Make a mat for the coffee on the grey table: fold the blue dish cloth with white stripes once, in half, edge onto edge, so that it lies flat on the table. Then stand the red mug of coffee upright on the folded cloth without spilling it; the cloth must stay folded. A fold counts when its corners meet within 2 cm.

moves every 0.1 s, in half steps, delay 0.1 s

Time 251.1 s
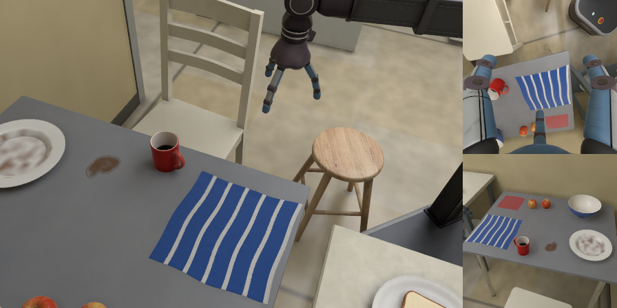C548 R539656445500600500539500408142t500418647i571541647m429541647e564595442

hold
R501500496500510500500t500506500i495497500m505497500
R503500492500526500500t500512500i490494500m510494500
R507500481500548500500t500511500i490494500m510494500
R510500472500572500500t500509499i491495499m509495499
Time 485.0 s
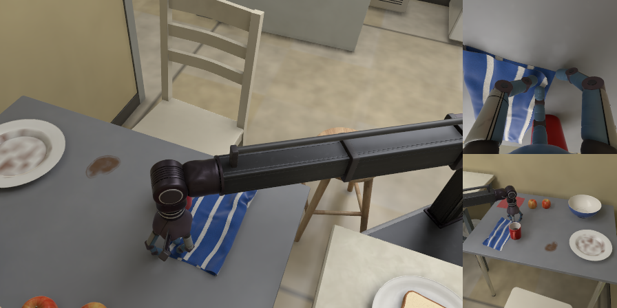C548 R474721374500600500419499559027t500486646i533519646m488507647e499659379

Rt500504500i496497500m505497500
Rt500505500i496497500m504498500
Rt500505500i496497500m504498500
Rt500505500i496498500m505497500
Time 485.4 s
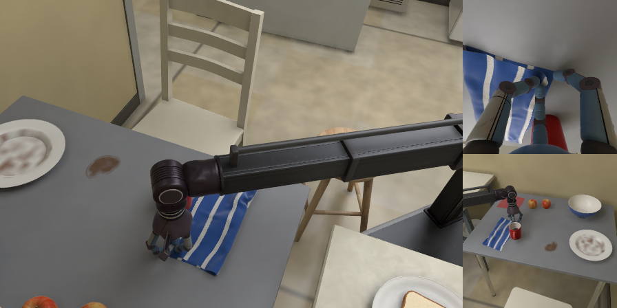C548 R474721374500600500419499559016t500492647i528516646m493504647e499659379

Rt500506499i496498500m505496499
Rt500506499i496498500m506495499
Rt500506499i496498500
Ri496498500
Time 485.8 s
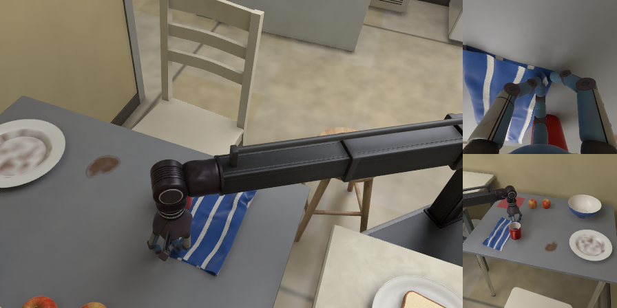C548 R474721374500600500419499559011t500494648i524514646m495505649e499659379

Rt500506498i496498500
Ri496498500
Ri496498500
Ri496498500
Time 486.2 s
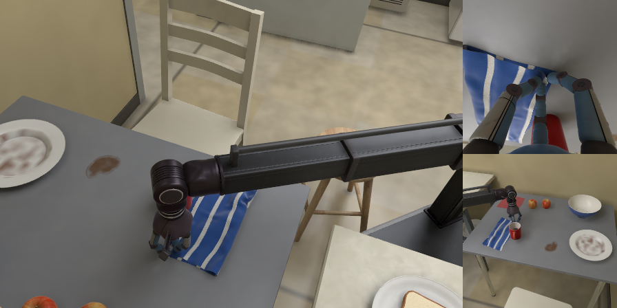C548 R474721374500600501419499559007t500494649i519511646m495505649e499659379

Ri496497500
Ri496497500
Ri496497500
Ri496498500
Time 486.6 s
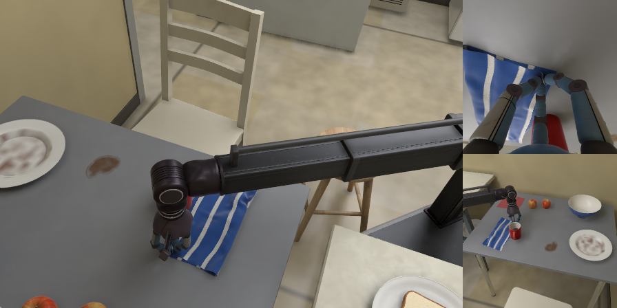C548 R474721374500600501419499559003t500494649i514508647m495505649e499659379

Ri496498500
Ri495498500
Ri495497499
Ri494497499
Ri498499499m505495497
Rt500512494i490495495m513491492
Rt500518490i483490489m521486485
Rt500523485i476486483m527483478
R500500498
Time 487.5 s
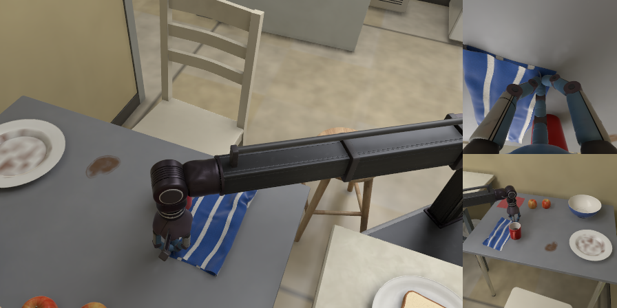C548 R474721374500600501419499559000t500496648i510506647m496505649e499659379

hold
Rt500522486
hold
hold
hold
hold
Rt500521487m526482479
hold
hold
hold
hold
Ri477487484
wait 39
R500498500
R500492500e498492502
R500488500e498488502
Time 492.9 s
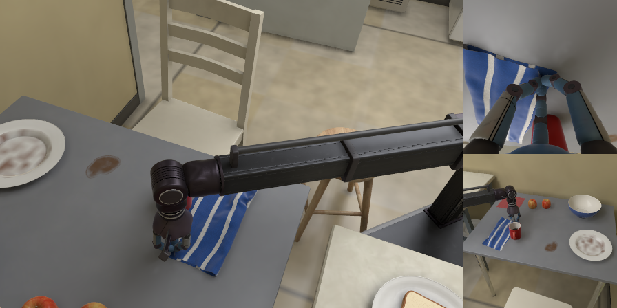C548 R474721374500600500419499559000t500496648i510505647m497506649e499659379

hold
hold
hold
hold
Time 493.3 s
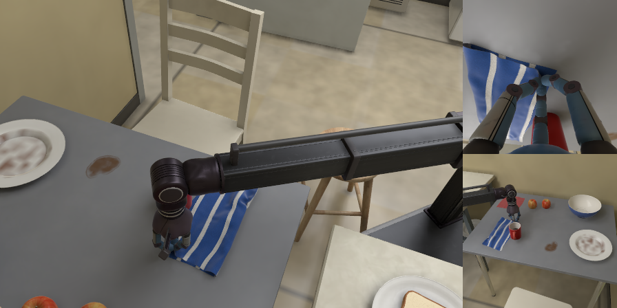C548 R474719374500600500419500559000t500496648i510505647m497506649e499658379

R494500499
R490500497
R485500496
R485500494
R483500494
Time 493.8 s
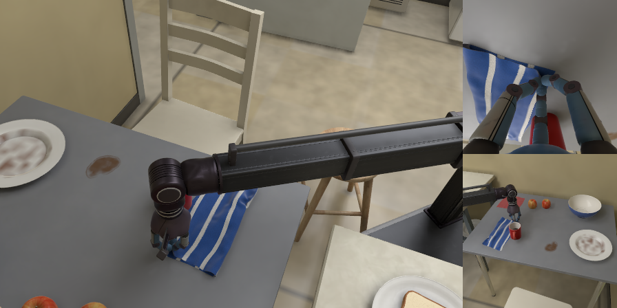C548 R472719374500600500419500559000t500496648i510505647m497506649e497658378

R485500494
hold
R494500499
hold
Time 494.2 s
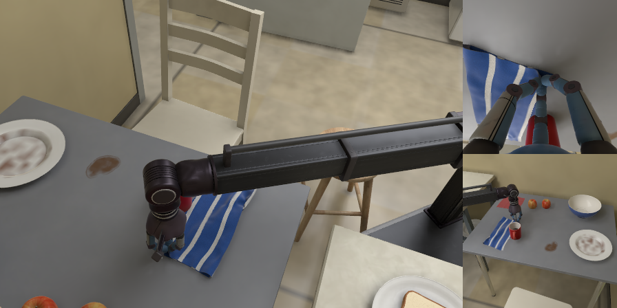C548 R470719373500600500419500559000t500496648i510505647m496506649e495658378

R498500500
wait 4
R500502500
R500504500
R500506500
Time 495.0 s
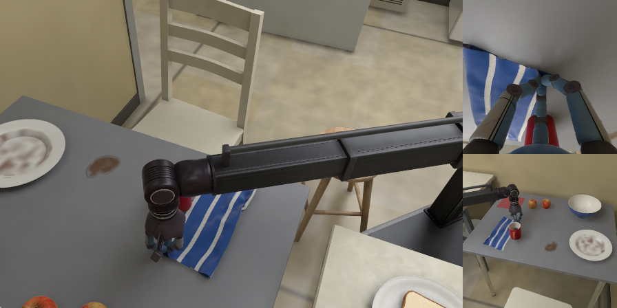C548 R470719373500600500419499559000t500496648i510505647m496506649e495658378

hold
hold
R500500500
hold
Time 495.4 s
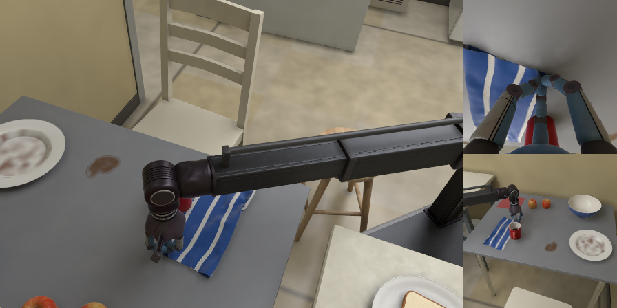C548 R470720373500600500419499559000t500496648i511505647m496506649e495659378

hold
Rt500519488i479489486m524483481
Rt500505494i490495493m510491490
Rt500486498i505504498m490502496
Rt500475501i513509500m480509498
Rt500476500i515511501m478510499
Rt500487500i511507502m485508501
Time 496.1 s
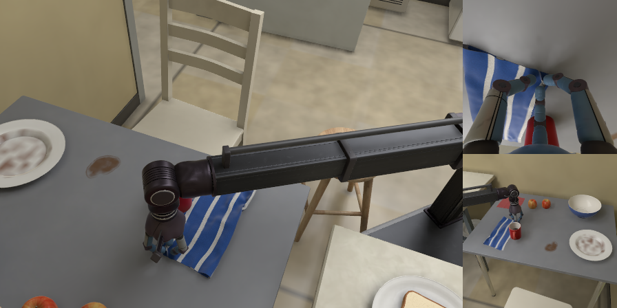C548 R470720373500600500419499559023t500478648i517510646m486509646e495659378

Rt500497499i504503501
Rm499501500
Rt500501500
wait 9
R500496500
R500488500e498488502
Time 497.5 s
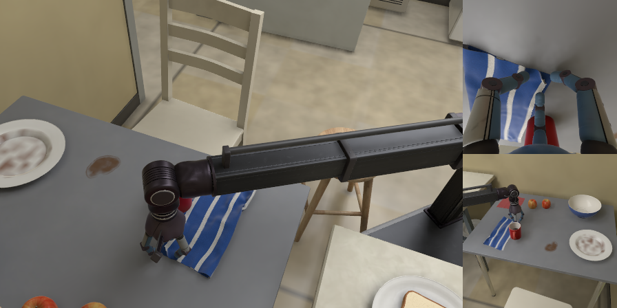C548 R470720373500600500419499559040t500472647i524514647m476514646e495659378

R500472500e498472502
R500452500e498458502
R500436500e498446502
R500424500e498440500
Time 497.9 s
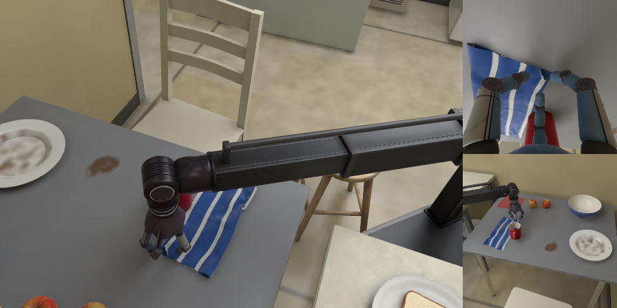C548 R470716373500600500419500559040t500472647i524514647m476514646e495655378

R500424500e498438500
R500426500e498438500
R500426500e498438500
R500426500e498438500
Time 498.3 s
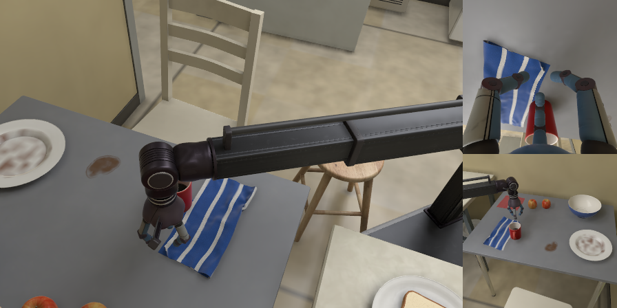C548 R470705373500600500419499559040t500472647i524514647m476514646e495643378

R500430500e498438500
R500440500e498440500
R500458500e498458500
hold
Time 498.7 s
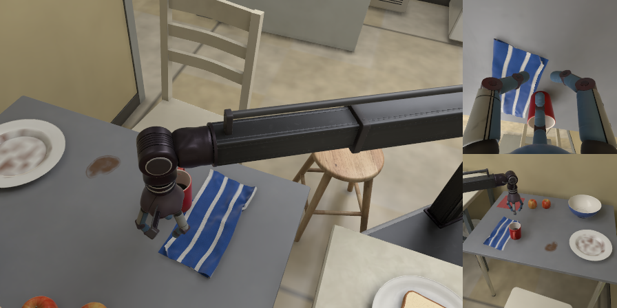C548 R470696373500600500419499559040t500472647i524514647m476514646e495636378

hold
hold
hold
R502500514500510500500t500496500i503502500m497502501
R504500530500522500500t500491500i508505500m492505501
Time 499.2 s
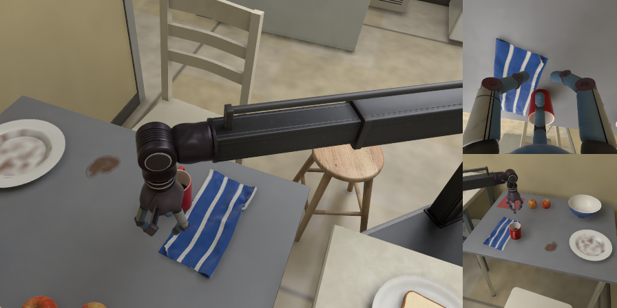C548 R470694373500600500419499559040t500472647i524514647m476514646e495633378

R505500554500538500500t500486500i513507500m487507501
R508500572498550500500t500483500i515508500m485509500
R508500584498560500500t500482500i516509500m484509500
R508500588500564500500t500482500i516509500m484509500
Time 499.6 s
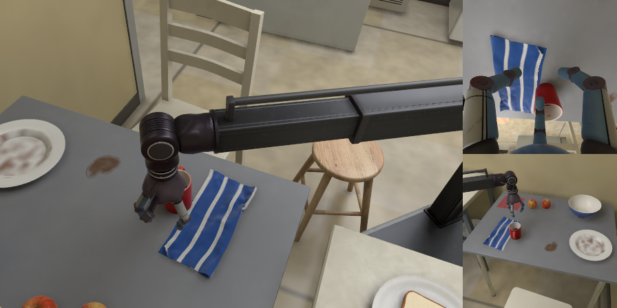C548 R471694381500600500433500574072t500455647i538522647m462522647e496633384

R508500590500564500500t500485499i514508499m486508499
R509500592500564500500
R509500592500564500500t500496500
R508500590500564500500
